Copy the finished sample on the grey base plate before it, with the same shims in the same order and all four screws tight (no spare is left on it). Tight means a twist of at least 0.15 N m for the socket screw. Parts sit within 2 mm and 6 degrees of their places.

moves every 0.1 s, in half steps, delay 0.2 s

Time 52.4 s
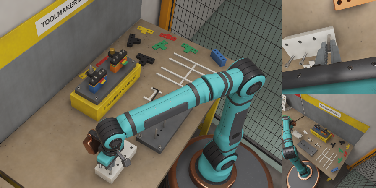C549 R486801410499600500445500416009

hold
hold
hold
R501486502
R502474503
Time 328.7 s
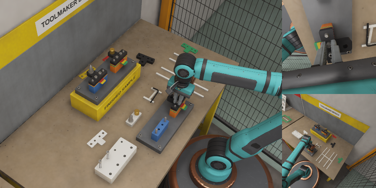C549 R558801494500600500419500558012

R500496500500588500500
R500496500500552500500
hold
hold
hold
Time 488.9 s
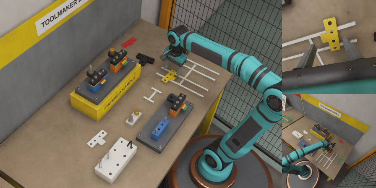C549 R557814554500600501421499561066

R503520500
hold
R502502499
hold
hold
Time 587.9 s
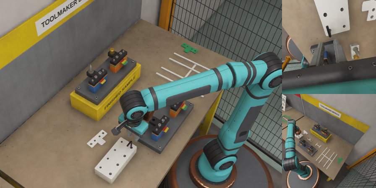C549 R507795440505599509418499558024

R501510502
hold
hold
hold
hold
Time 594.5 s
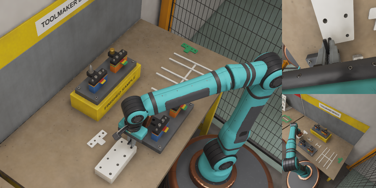C549 R506807440501600502417500555006

R502482499
R501482502
R501484502
R503484501
R503482501
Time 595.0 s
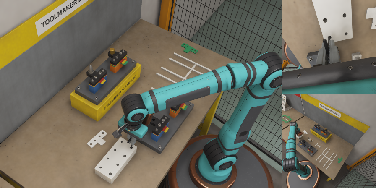C549 R506804440501600502417500555006

R503482501
R501482502
R503484501
R503484501
R503488501
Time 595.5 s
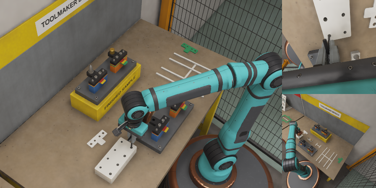C549 R506800440501600501417500555006

R503492501
hold
hold
R503486501
R503472501
R502450499
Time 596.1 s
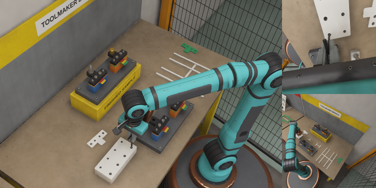C549 R506799440501600501417500555006

R503434501
R508418509498500501500
R521412520
R546432544
R569464567
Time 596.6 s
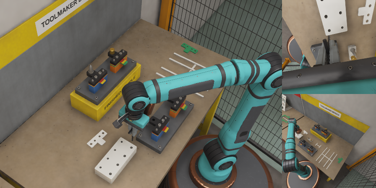C549 R507786441500600501417500555006

R585488580
R586498582
R586500582
R584502586
R586498589
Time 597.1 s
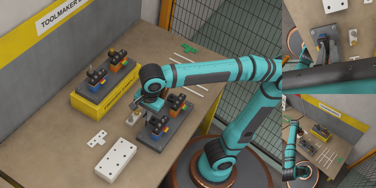C549 R522780456500600500417500555006

R584494590
R587496591
R589498590
R588502586
R582502580
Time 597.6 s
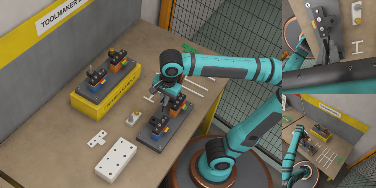C549 R540780476500600500417500555006

R570502569
R557502556
R538512539
R524522525
R511526512
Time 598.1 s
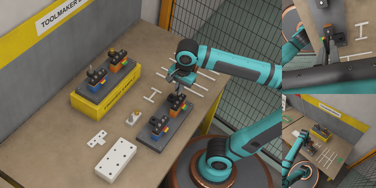C549 R556781491500600500417500555006

R503522505
hold
hold
hold
hold
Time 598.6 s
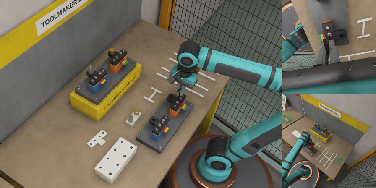C549 R558785494500600501417500555006

hold
hold
R499500498
hold
hold
R500498500
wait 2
R500502500
R498504501
R498504501
R500504500
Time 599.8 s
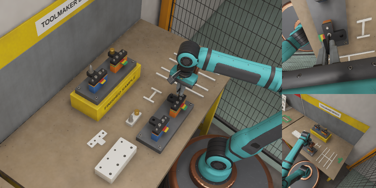C549 R558785494500600501417500555006

hold
hold
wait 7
R500496500
hold
R499496498
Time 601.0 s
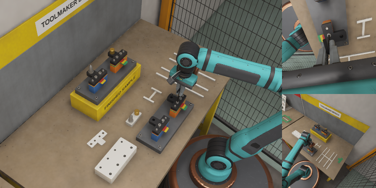C549 R558786494500600501417500555006

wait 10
R500500500
hold
R502502499
R502502499
R502502499
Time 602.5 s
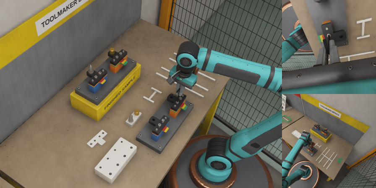C549 R557786494500600501417500555006

R500502500
R500502500
R500502500
R500502500
R500502500
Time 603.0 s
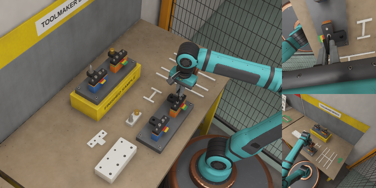C549 R557787494500600501417500555006

R502502499
R502502499
R502502499
R500504500
R500502500
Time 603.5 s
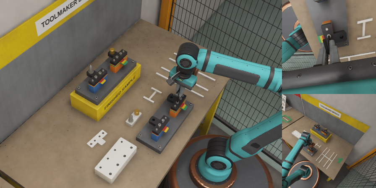C549 R558787494500600501417500555006

R500498500
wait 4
R502500499
hold
R502502499
hold
R500504500
